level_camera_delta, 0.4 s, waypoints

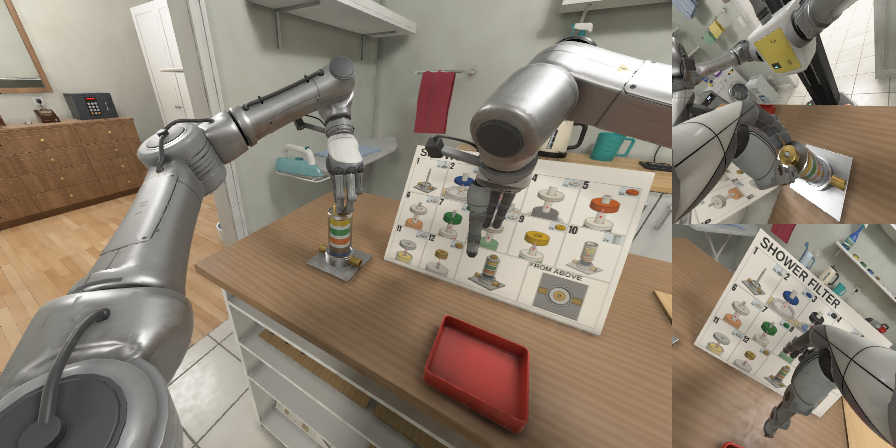R 251 238 407, 0 100 0, 58 0 81, 104, tips 9 -10 133, 25 112 135, 7 113 135, -11 113 131. L 10 239 545, 0 100 0, -26 0 97, 38, tips 14 -24 134, 26 -78 136, 7 -78 135, -11 -43 71. Head 35 28. Camera 1282, 0 47 88, 100 0 0

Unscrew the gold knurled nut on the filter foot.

R500500500500500500500 L499500499500499500484t501495500i500510500m500509500r500500500
